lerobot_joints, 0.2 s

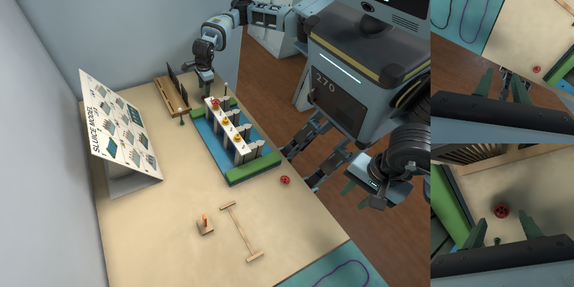R joints 95 73 -80 108 -99 83 -144, 448 -410 61, 1 0 -100, -1 -100 0, 63. L joints 119 73 -76 129 102 -103 -108, 366 327 233, -1 0 -100, 26 -97 0, 36. Torso joints 420. Base. Camera 789 382 757, -28 -54 -79, -90 44 1
{"right_j1.pos": 94.7, "right_j2.pos": 72.6, "right_j3.pos": -79.9, "right_j4.pos": 107.9, "right_j5.pos": -99.2, "right_j6.pos": 82.5, "right_j7.pos": -144.1, "right_grip.pos": 57, "left_j1.pos": 118.6, "left_j2.pos": 73.5, "left_j3.pos": -75.9, "left_j4.pos": 129.4, "left_j5.pos": 102.4, "left_j6.pos": -102.8, "left_j7.pos": -107.7, "left_grip.pos": 33, "t1.pos": 419.7, "forward.pos": 0.0, "left.pos": 0.0, "turn_left.pos": 0.0}

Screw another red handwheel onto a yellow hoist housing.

{"right_j1.pos": 93.4, "right_j2.pos": 72.2, "right_j3.pos": -80.4, "right_j4.pos": 107.5, "right_j5.pos": -100.2, "right_j6.pos": 81.1, "right_j7.pos": -144.0, "right_grip.pos": 60, "left_j1.pos": 118.6, "left_j2.pos": 73.4, "left_j3.pos": -75.9, "left_j4.pos": 129.4, "left_j5.pos": 102.4, "left_j6.pos": -102.8, "left_j7.pos": -107.7, "left_grip.pos": 33, "t1.pos": 419.7, "forward.pos": 0.1, "left.pos": 0.0, "turn_left.pos": 0.0}
